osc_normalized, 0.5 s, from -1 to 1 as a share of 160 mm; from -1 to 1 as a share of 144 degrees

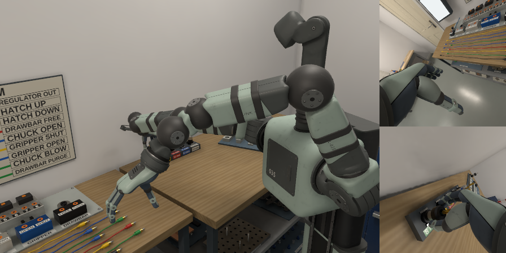R 375 -707 947, 0 2 -100, -76 -64 -1, 42, tips 13 12 105, 20 66 105, 6 66 106, -9 34 54. L 571 72 1155, 0 0 -100, -100 0 0, 81, tips 13 10 103, 18 -89 104, 3 -89 105, -11 -90 102. Base. Camera 644 697 1579, -30 -89 -35, -94 33 -3

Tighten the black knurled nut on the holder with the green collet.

[0.001, 0.013, 0.005, -0.001, -0.002, 0.320, -0.02, -0.001, 0.008, 0.000, 0.000, 0.000, 0.000, 0.000, 0.000, 0.000, 0.000, -0.002, 0.006, -0.003, 0.001, 0.002, 0.000, 0.000, 0.000, -1.00, 0.000, 0.000, 0.000, 0.000, 0.000, 0.000, 0.000, 0.000, 0.000, 0.000, 0.000, 0.000, 0.000, 0.000, 0.000]
